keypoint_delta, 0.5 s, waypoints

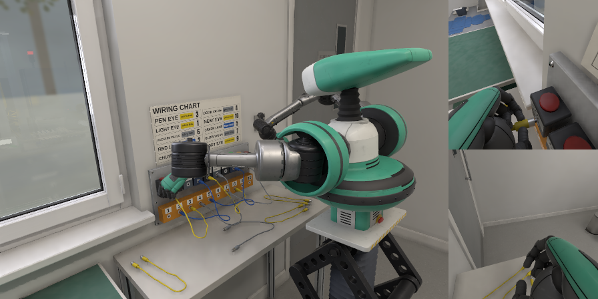R 238 383 1275, -6 85 53, 99 0 10, 10, tips 17 29 106, 17 65 108, 6 43 74, -10 40 66, -21 39 59. L -246 469 1036, -20 89 41, 74 -14 66, 1, tips 16 -35 105, 18 -57 108, 6 -45 63, -10 -43 56, -22 -42 51. Base. Camera 666, -1 27 96, 100 5 0

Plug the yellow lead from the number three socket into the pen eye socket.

R499501502495500498504500499t500500500i500500500m500500500r500500500l500500500 L495501506496500498503499504t506479487i505521485m500500500r500500500l501501501 B500500500
